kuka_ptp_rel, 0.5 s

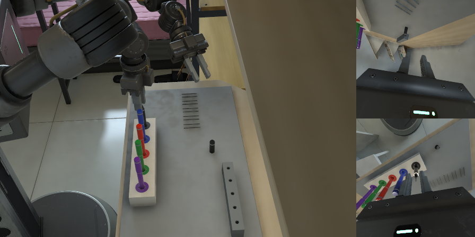R joints 126 19 -116 122 -61 22 -143, 437 -141 1038, 0 0 -100, 45 89 0, 22. L joints 83 18 -80 83 -38 6 78, 630 -88 1052, 20 -85 -49, 97 23 0, 26. Torso joints 720. Base. Camera 382 -942 1742, 14 70 -70, 97 -24 -4

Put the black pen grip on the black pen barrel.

R: PTP_REL {A1 -4.91, A2 -10.11, A3 2.72, A4 -0.52, A5 2.07, A6 -4.75, A7 0.88}
R: GRIP(29.7)
L: PTP_REL {A1 -0.05, A2 -0.11, A3 -0.07, A4 -0.34, A5 0.04, A6 0.18, A7 -0.15}
